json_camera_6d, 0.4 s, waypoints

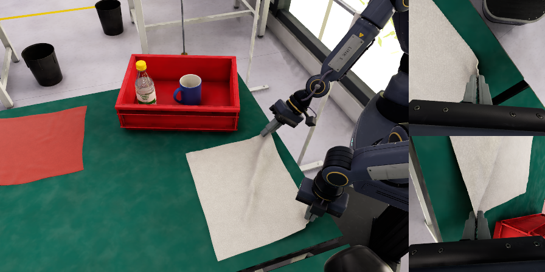R 205 -10 1031, -63 65 43, -71 -27 -65, 2. L 287 215 832, -3 67 74, 90 35 -27, 2. Camera 791, 1 -67 -75
{"right": {"position": [0.205, -0.010, 1.031], "rotation": [0.300, 0.714, -0.632, -0.713, -0.272, -0.646], "gripper": 0.002}, "left": {"position": [0.287, 0.215, 0.832], "rotation": [0.444, -0.655, 0.612, 0.896, 0.350, -0.275], "gripper": 0.002}}

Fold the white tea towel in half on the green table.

{"right": {"position": [0.211, -0.005, 1.039], "rotation": [0.301, 0.713, -0.634, -0.714, -0.272, -0.645], "gripper": 0.003}, "left": {"position": [0.291, 0.221, 0.840], "rotation": [0.454, -0.662, 0.597, 0.891, 0.342, -0.298], "gripper": 0.004}}
